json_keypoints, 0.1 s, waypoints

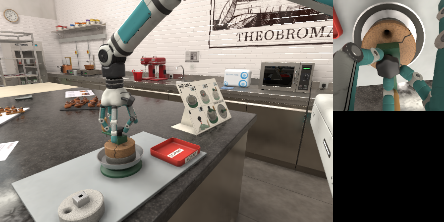R 719 -2 165, 0 -1 -100, 94 34 -1, 34, tips 0 -26 147, 97 -31 142, 15 20 147, -15 20 146, -89 -29 145. Camera 229 457 411, 51 -82 -27, -85 -53 -1
{"arm": {"points": [719.1, -0.8, 285.2, 693.2, -11.3, 165.4, 744.3, 7.2, 165.1], "thumb": [0.0, -25.6, 146.8], "index": [97.3, -31.1, 141.5], "middle": [14.9, 20.1, 146.6], "ring": [-14.8, 20.1, 146.4], "little": [-89.4, -29.2, 144.8]}}

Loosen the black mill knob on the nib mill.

{"arm": {"points": [718.9, -0.9, 285.1, 689.8, -12.4, 165.2, 747.6, 8.3, 164.9], "thumb": [0.0, -29.4, 147.0], "index": [98.5, -31.8, 141.2], "middle": [17.8, 23.0, 146.9], "ring": [-16.8, 23.0, 146.6], "little": [-91.3, -29.2, 143.7]}}
